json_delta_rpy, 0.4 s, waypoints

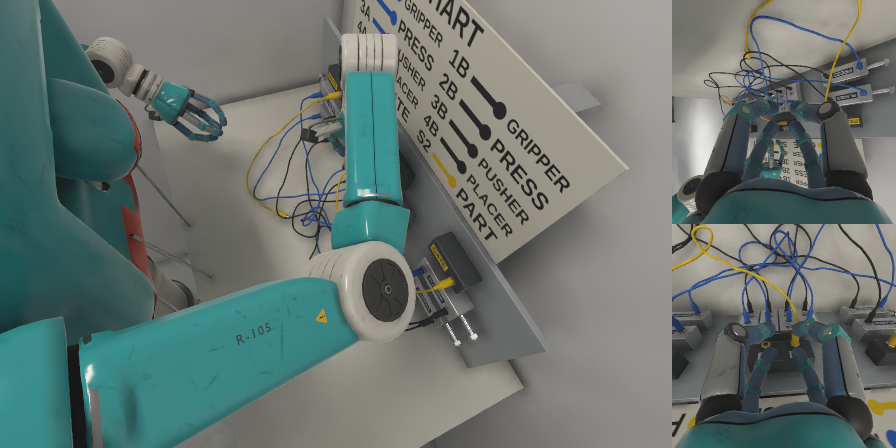R 475 11 268, 11 8 -99, 70 70 13, 30, tips 0 -22 123, 22 0 123, 0 22 123, -22 0 123. L 259 235 191, 68 -40 -62, 8 88 -47, 22, tips 0 18 123, 17 0 123, 0 -18 123, -18 0 123. Base. Camera 237 -331 764, 26 40 -88, 91 -40 9

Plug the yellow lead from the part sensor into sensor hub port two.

{"right": {"position": {"x": 0.0, "y": 0.1, "z": -0.4}, "rotation": {"roll": 0.0, "pitch": 0.1, "yaw": 0.0}, "thumb": {"thumb_x": 0.0, "thumb_y": 0.1, "thumb_z": 0.0}, "index": {"index_x": 0.1, "index_y": 0.0, "index_z": 0.5}, "middle": {"middle_x": 0.0, "middle_y": -0.1, "middle_z": 0.0}, "ring": {"ring_x": 0.1, "ring_y": 0.0, "ring_z": 0.0}}, "left": {"position": {"x": 1.2, "y": -7.4, "z": -24.1}, "rotation": {"roll": 25.8, "pitch": -0.3, "yaw": -12.0}, "grip": 0.18, "thumb": {"thumb_x": 0.0, "thumb_y": 0.1, "thumb_z": 0.0}, "index": {"index_x": 0.2, "index_y": 0.0, "index_z": 0.2}, "middle": {"middle_x": 0.0, "middle_y": -0.3, "middle_z": 0.4}, "ring": {"ring_x": -0.4, "ring_y": 0.0, "ring_z": 0.1}}}
